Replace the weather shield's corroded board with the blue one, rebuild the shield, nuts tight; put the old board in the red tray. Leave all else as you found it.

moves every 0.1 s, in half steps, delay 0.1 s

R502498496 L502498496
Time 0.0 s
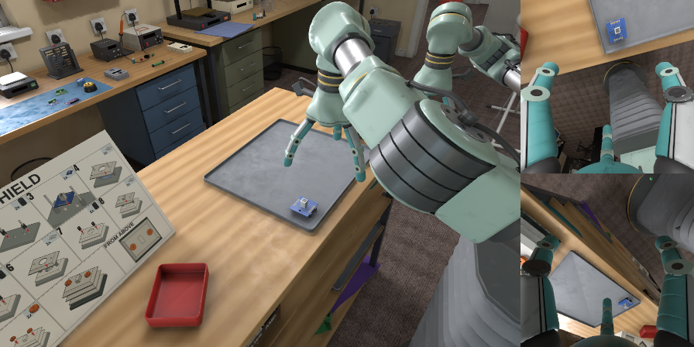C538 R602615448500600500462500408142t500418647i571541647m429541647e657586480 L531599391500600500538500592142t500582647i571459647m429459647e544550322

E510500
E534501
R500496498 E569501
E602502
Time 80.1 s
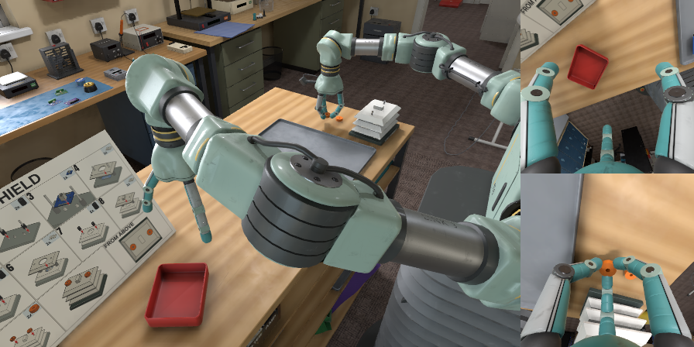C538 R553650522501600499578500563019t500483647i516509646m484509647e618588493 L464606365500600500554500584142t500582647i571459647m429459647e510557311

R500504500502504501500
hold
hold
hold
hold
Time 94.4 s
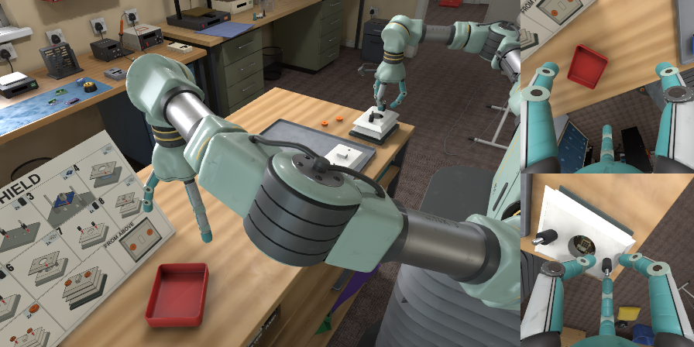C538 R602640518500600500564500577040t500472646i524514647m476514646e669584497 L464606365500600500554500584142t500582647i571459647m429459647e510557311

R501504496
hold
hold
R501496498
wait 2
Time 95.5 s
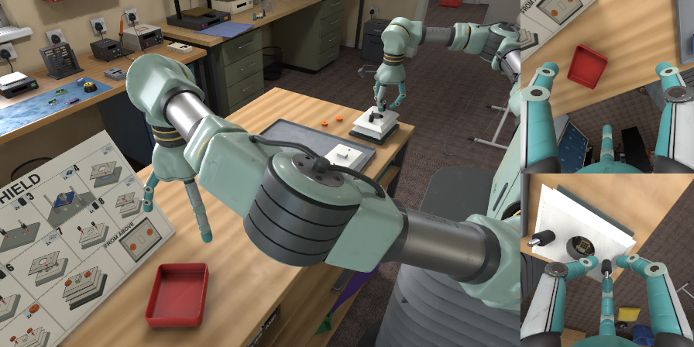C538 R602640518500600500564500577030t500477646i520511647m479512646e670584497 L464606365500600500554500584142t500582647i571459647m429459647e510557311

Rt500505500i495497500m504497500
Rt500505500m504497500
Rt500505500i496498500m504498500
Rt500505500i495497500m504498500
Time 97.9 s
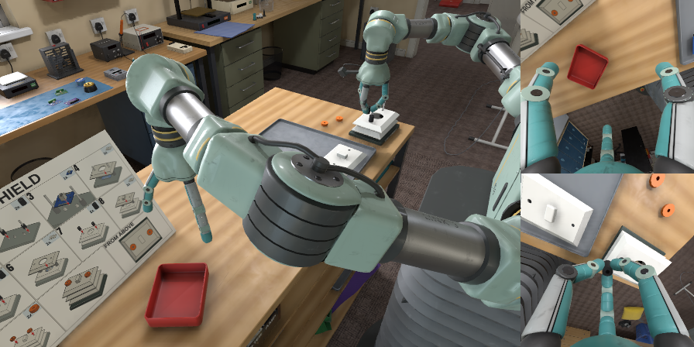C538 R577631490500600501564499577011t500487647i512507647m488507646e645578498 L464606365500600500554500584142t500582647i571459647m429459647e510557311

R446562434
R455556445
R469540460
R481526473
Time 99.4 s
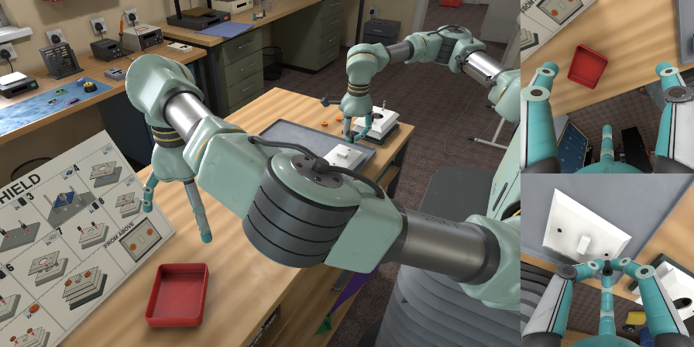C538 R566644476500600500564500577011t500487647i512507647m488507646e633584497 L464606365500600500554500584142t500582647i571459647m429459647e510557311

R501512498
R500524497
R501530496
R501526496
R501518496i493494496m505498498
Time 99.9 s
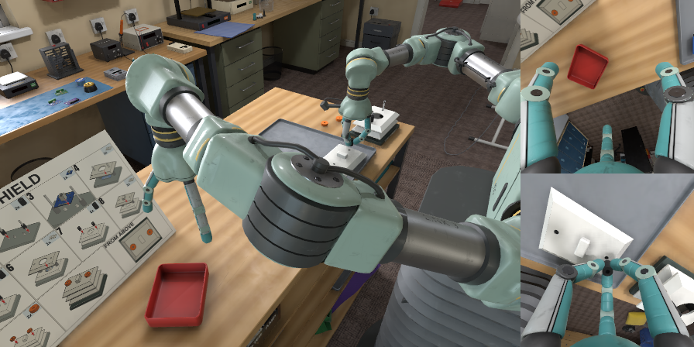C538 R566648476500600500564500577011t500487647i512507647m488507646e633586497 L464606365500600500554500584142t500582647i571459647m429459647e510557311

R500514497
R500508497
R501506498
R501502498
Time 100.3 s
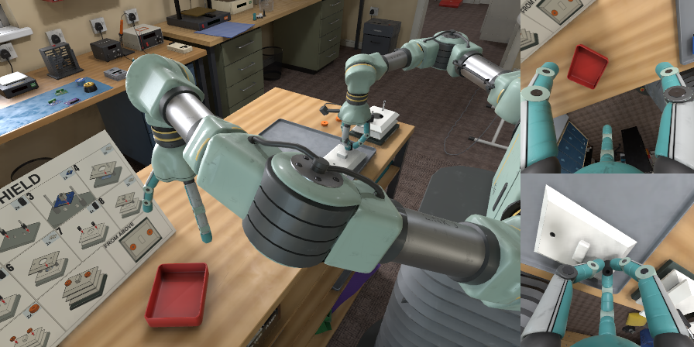C538 R566651476500600500564500577011t500487647i512507647m488507646e633588497 L464606365500600500554500584142t500582647i571459647m429459647e510557311

R501502498
hold
hold
hold
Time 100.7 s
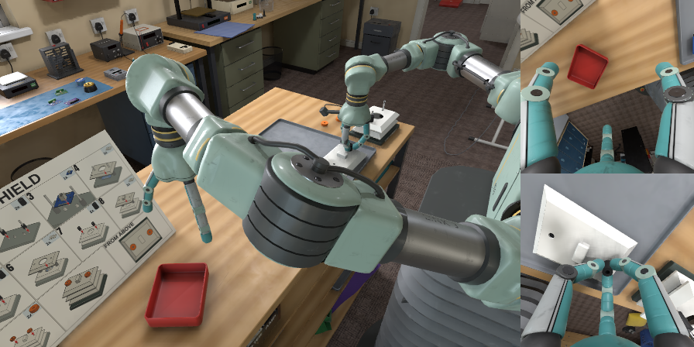C538 R565652476500600500564500577011t500487647i512506647m488507646e633588497 L464606365500600500554500584142t500582647i571459647m429459647e510557311

Rt500503499i497497498m503499499
Rt500499500i499500500m501500500
R500498500t500498500i501501500m499501500
R500494500t500497500i502501500m497501500
R503476500t500496500i504502500m496502500
R506454502t500493500i508504500m493504500
R518432516t500492500i507504500
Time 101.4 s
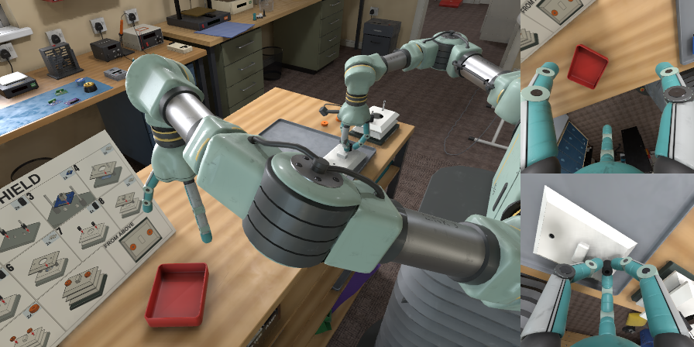C538 R565651476500600500564500577017t500483647i514508647m485508647e632587497 L464606365500600500554500584142t500582647i571459647m429459647e510557311

R532422533
R548420552i502502499
R557424565
R566432573
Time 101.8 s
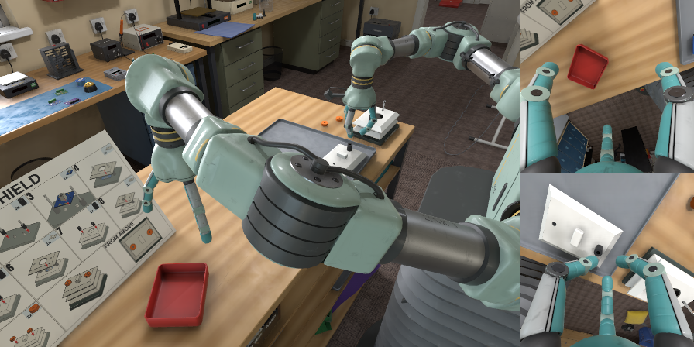C538 R570639481500600500564500577031t500476647i520511647m480512647e639581497 L464606365500600500554500584142t500582647i571459647m429459647e510557311

R571440574
R569460570
R561482561
R546500542
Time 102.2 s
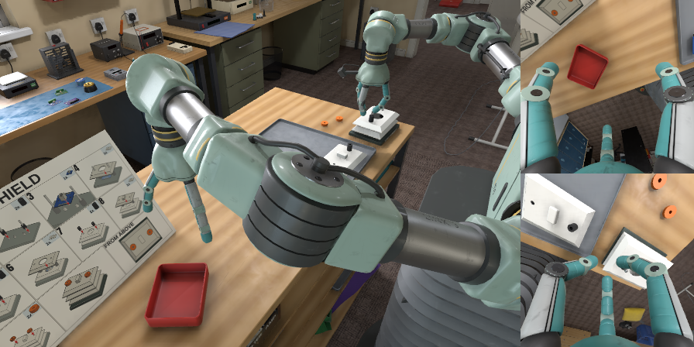C538 R581628494499600500564500577032t500476647i520512646m479512647e652576498 L464606365500600500554500584142t500582647i571459647m429459647e510557311

R529506528
R514506512
hold
hold
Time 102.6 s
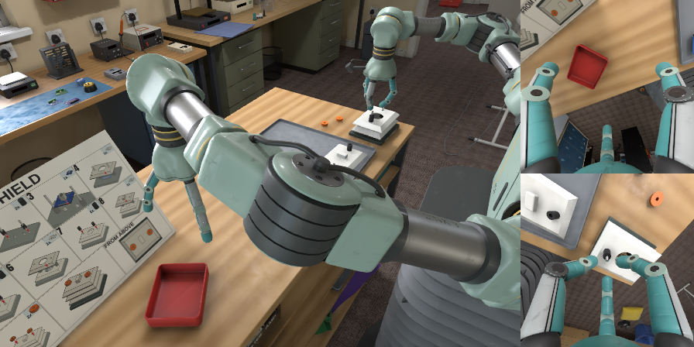C538 R587629501500600500564500577032t500476647i520512646m479512647e658578498 L464606365500600500554500584142t500582647i571459647m429459647e510557311

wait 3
R500496497
hold
hold
R503516497
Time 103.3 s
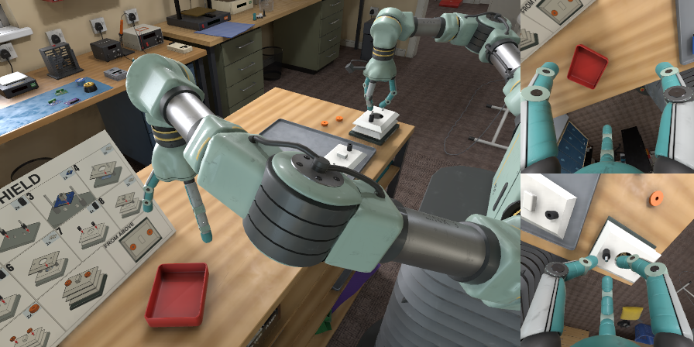C538 R587629501500600500564500577032t500476647i520512646m479512647e658578498 L464606365500600500554500584142t500582647i571459647m429459647e510557311

R503536497
R503548497
R500542497
R500530497
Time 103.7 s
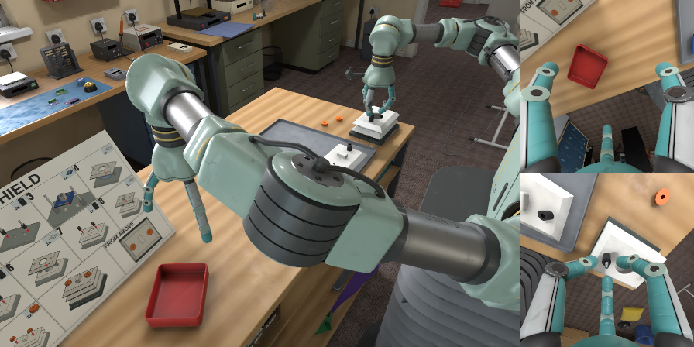C538 R587636501500600500564500577032t500476647i520512646m479512647e658581498 L464606365500600500554500584142t500582647i571459647m429459647e510557311

R500522497
R500514497
R501510496
R500504497
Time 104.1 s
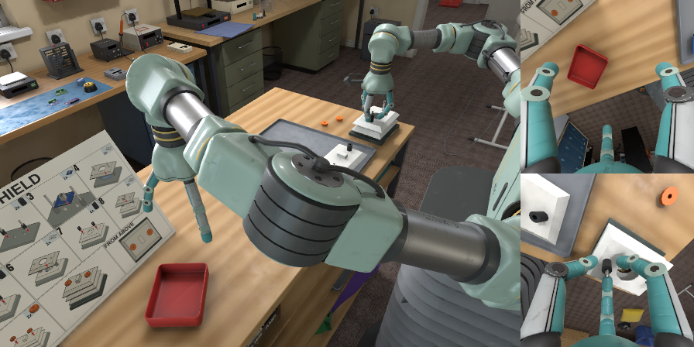C538 R587640500500600500564500577032t500476647i520512646m479512647e658582498 L464606365500600500554500584142t500582647i571459647m429459647e510557311

R500502497
hold
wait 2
Rt500505499i497498500m504498500
Rt500506499
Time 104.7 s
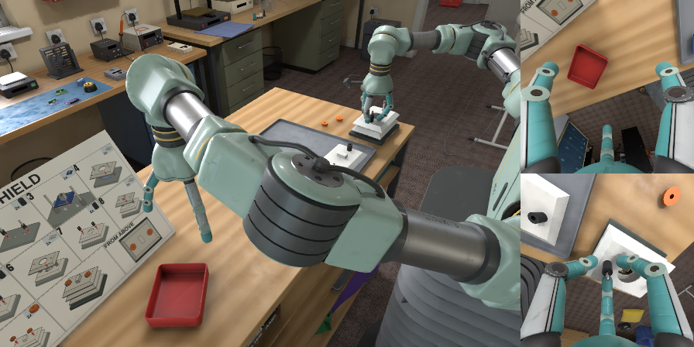C538 R587641500500600500564500577032t500476647i520512646m479512647e658583498 L464606365500600500554500584142t500582647i571459647m429459647e510557311

Rt500506500i496498500m504498500
Rt500504500i496498500m505497500
Rt500504500i496498500
Rt500505500i496498500m505497500
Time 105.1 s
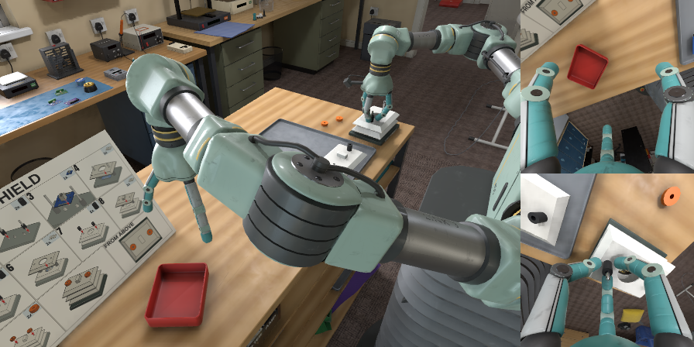C538 R587641500500600500564500577020t500483647i516510646m485509647e658583498 L464606365500600500554500584142t500582647i571459647m429459647e510557311

Rt500505500i496497500m505497500
Rt500505500i496497500m505497500
Rt500499500i498499500m501500499
Rt500503498i496498498m505497497
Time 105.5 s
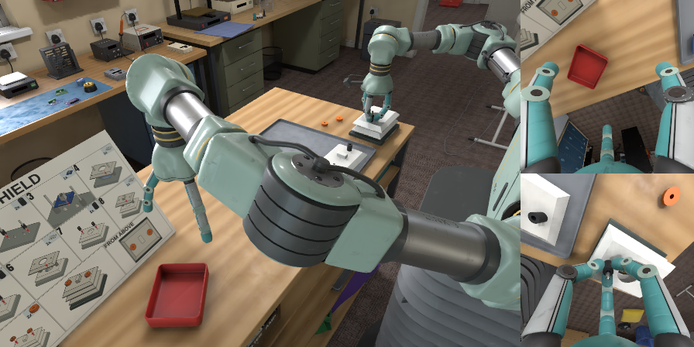C538 R587640500500600500564500577012t500487647i513508647m488507648e658583498 L464606365500600500554500584142t500582647i571459647m429459647e510557311

R501494498t500507496i492495495m509495494
R503474500t500506497i493496496m508495496
R503448500t500504498i495497497m506497497
R501424498
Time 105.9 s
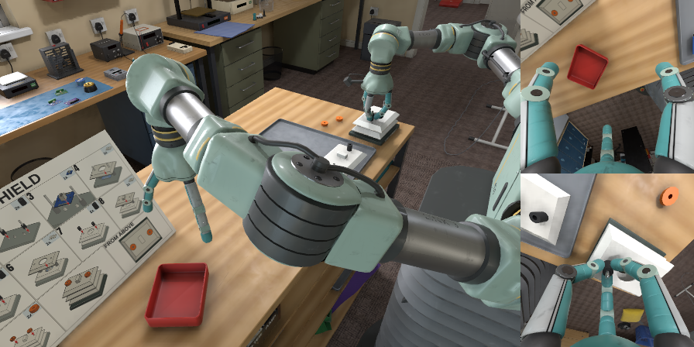C538 R587639500500600500564500577011t500487646i512507646m488506647e658582498 L464606365500600500554500584142t500582647i571459647m429459647e510557311

R495418490
R472442462t500505498m507497497
R447478433
R426514412
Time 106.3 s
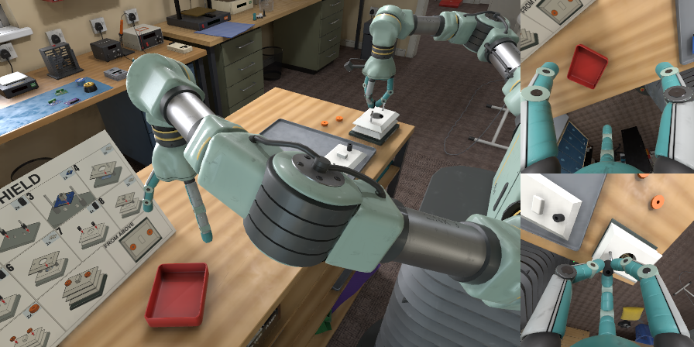C538 R583627495500600500564500577011t500487646i513507646m489506647e653576498 L465606365500600500554500584142t500582647i571459647m429459647e510557311

R418532405
R417542404
R418544402
R418546402
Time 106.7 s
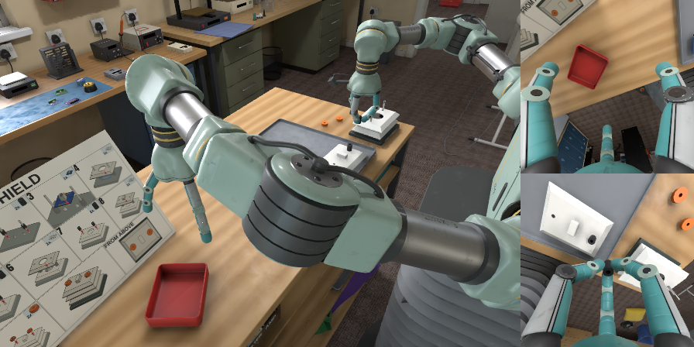C538 R568634479500600500564499577011t500487646i513507646m489506647e636578497 L464606365500600500554500584142t500582647i571459647m429459647e510557311

R419546404i494497497
R424542410
R435536422t500505498i493496497
R453528444
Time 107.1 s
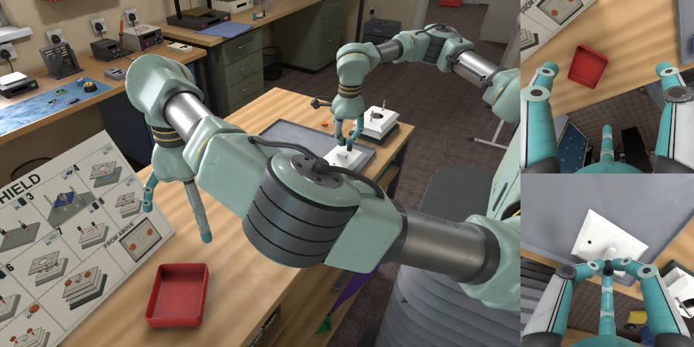C538 R554642463501600500564499577011t500487646i513507646m489506647e618582492 L464606365500600500554500584142t500582647i571459647m429459647e510557311

R473518464
R489510482
Rt500504498i495497497m506497497
hold
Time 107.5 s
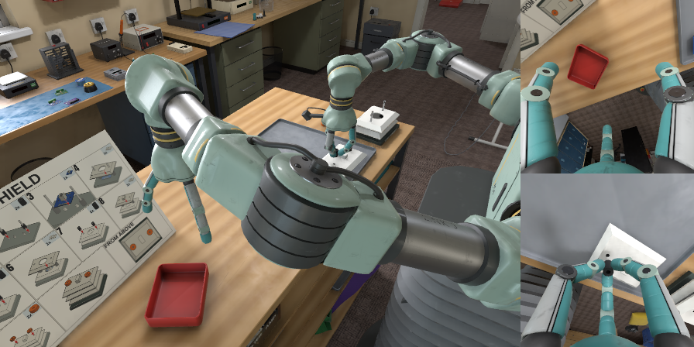C538 R550645458500600500564500577011t500487646i513507646m489506647e613584490 L464606365500600500554500584142t500582647i571459647m429459647e510557311

hold
Ri494497497
hold
hold
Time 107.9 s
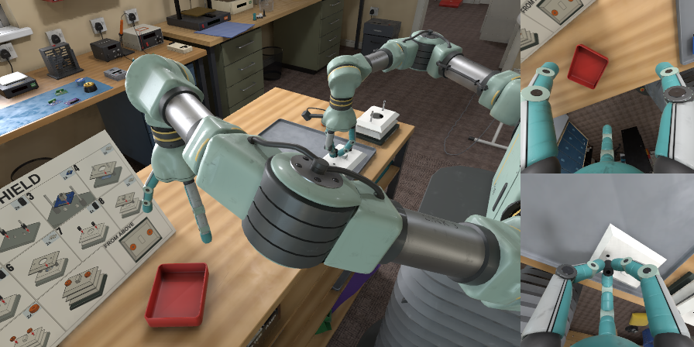C538 R550645458500600500564500577011t500487646i513508646m489506647e613584490 L464606365500600500554500584142t500582647i571459647m429459647e510557311

R504498501
hold
hold
hold
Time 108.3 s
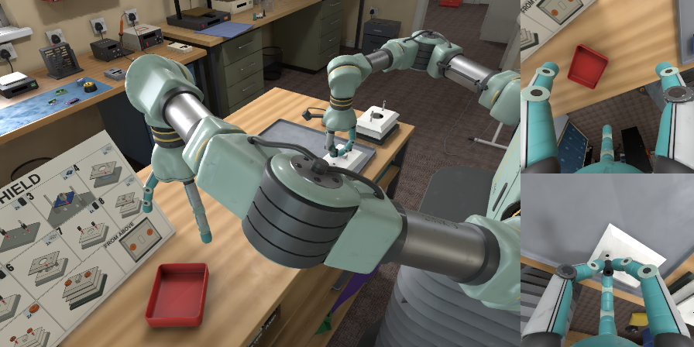C538 R551645458500600500564500577011t500487646i513508646m489506647e613584491 L464606365500600500554500584142t500582647i571459647m429459647e510557311

R503510500
R503524497
R503530497
R503526497
R503518500
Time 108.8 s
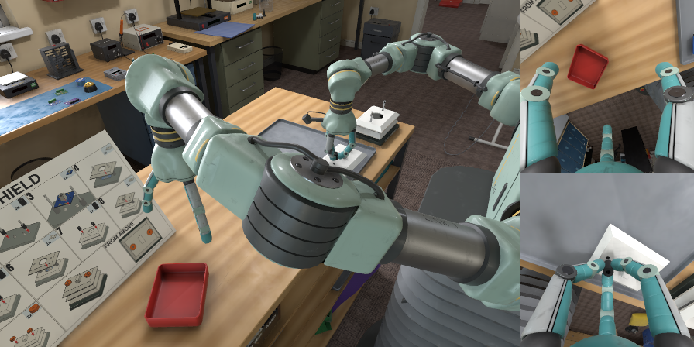C538 R551649458500600500564500577011t500487646i513508646m489506647e613587491 L464606365500600500554500584142t500582647i571459647m429459647e510557311

R503514500
R503508500
R503506500
R503504500
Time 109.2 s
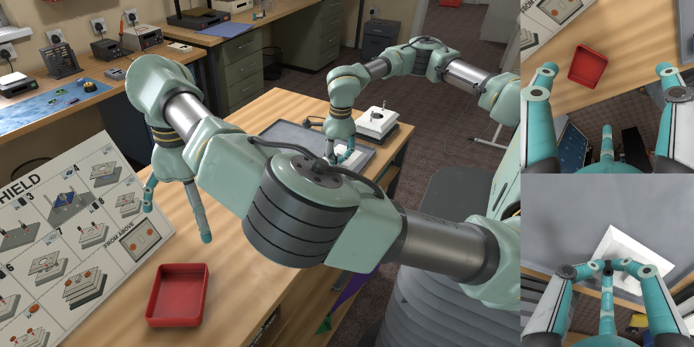C538 R551651458500600500564500577011t500487646i513508646m489506647e613588491 L464606365500600500554500584142t500582647i571459647m429459647e510557311

hold
R501500498
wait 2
Rt500502500i497498499m503499499
Rt500499500i500499500m501500500
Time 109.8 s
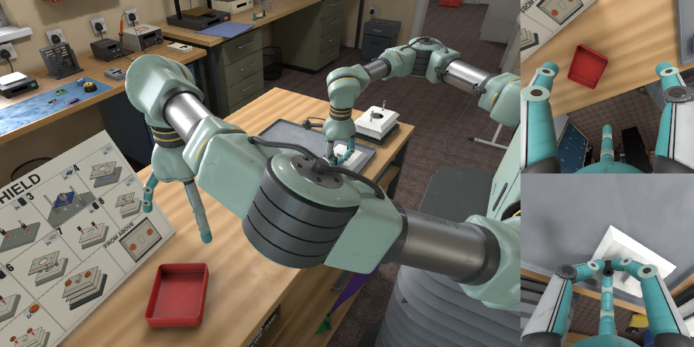C538 R551652458500600500564500577012t500486647i513508646m488507647e613589491 L464606365500600500554500584142t500582647i571459647m429459647e510557311

R503498500t500498500i501501500m499501500
R503492500t500497500i502502500m497501500
R504472501t500496500i503502500m496502500
R507450504t500492500i507504500m492505500
R526432525t500485500i514508500m486508500
R547426549t500478500i520511500m481511500
